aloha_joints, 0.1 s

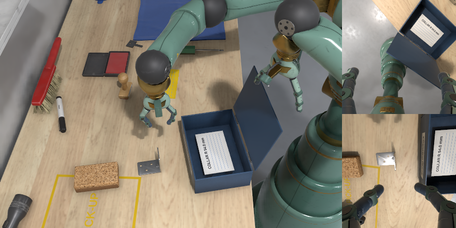R joints 87 36 -78 63 -98 96 59, 503 -223 176, 0 0 -100, -83 55 0, 33, tips 0 -22 97, 0 22 97. L joints 100 11 -69 90 -81 112 -7, 357 -32 312, 0 0 -100, 0 -100 0, 83, tips 0 50 96, 0 -49 97. Torso joints 474. Camera 818 217 847, -40 -50 -77, -75 66 -4
[1.749, 0.188, -1.201, 1.579, -1.422, 1.962, -0.124, 1.00, 0.000, 0.050, 0.096, 0.000, -0.049, 0.097, 1.525, 0.634, -1.358, 1.101, -1.705, 1.683, 1.036, 0.40, 0.000, -0.022, 0.097, 0.000, 0.022, 0.097, 0.474]

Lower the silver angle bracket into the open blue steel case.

[1.749, 0.187, -1.201, 1.579, -1.422, 1.962, -0.124, 1.00, 0.000, 0.050, 0.096, 0.000, -0.049, 0.097, 1.511, 0.629, -1.362, 1.089, -1.711, 1.666, 1.028, 0.40, 0.000, -0.022, 0.097, 0.000, 0.022, 0.097, 0.474]
